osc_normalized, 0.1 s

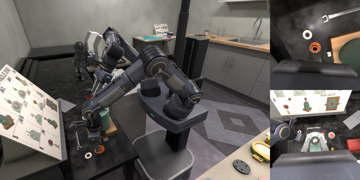R 498 -7 1014, 54 0 -84, 1 -100 0, 31. L 549 130 794, 0 0 -100, -36 -93 0, 38. Base. Camera 609 622 1366, -41 -77 -49, -88 48 0

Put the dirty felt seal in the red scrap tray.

[-0.037, -0.108, -0.015, 0.010, -0.005, -0.012, 1.00, 0.035, -0.022, 0.092, 0.000, 0.001, -0.088, 0.74, 0.000, 0.000, 0.000]
